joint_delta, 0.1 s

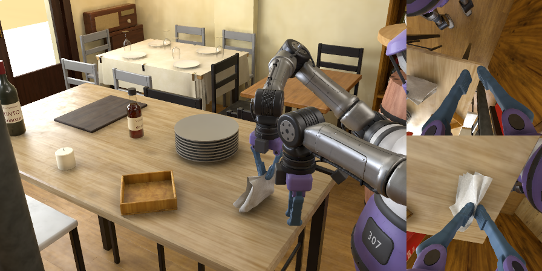R joints -44 139 63 113 123 -83 17, 403 -188 113, 0 0 -100, -71 70 0, 3. L joints 127 21 -101 94 -55 91 -125, 428 67 163, 0 0 -100, 26 97 0, 14. Torso joints 281. Camera 738 739 711, -16 -88 -44, -98 19 -3

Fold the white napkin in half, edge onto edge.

R533512517469541459488503 L500499500499500500500500
